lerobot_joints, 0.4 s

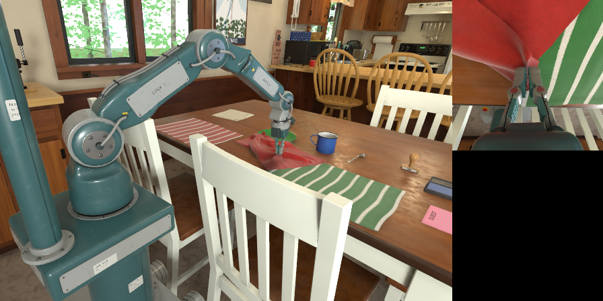R joints 104 52 72 -3 52 -16, -142 -621 830, -5 -6 -100, -100 -6 5, 2. Base. Camera -585 248 1232, 58 -71 -39, -77 -64 3
{"j1.pos": 104.0, "j2.pos": 52.2, "j3.pos": 72.2, "j4.pos": -2.5, "j5.pos": 51.7, "j6.pos": -16.0, "grip.pos": 2, "forward.pos": 0.0, "left.pos": 0.0, "turn_left.pos": 0.0}

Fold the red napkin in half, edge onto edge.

{"j1.pos": 106.3, "j2.pos": 57.0, "j3.pos": 57.5, "j4.pos": -0.8, "j5.pos": 54.4, "j6.pos": -29.3, "grip.pos": 0, "forward.pos": 0.0, "left.pos": -0.1, "turn_left.pos": 0.0}
